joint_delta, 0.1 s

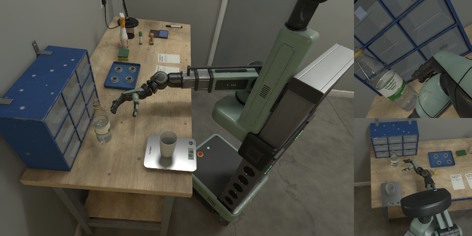R joints -52 86 47 40 62 -35 11, 334 606 95, -52 78 -35, 84 53 -6, 87, tips 15 -5 124, 21 96 127, 4 98 125, -13 99 122. Torso joints 580. Camera -266 932 791, 45 -51 -73, -68 -73 10

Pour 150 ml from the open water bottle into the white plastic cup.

R525450520520777475296501t500499499i500505498m500500500r500500500
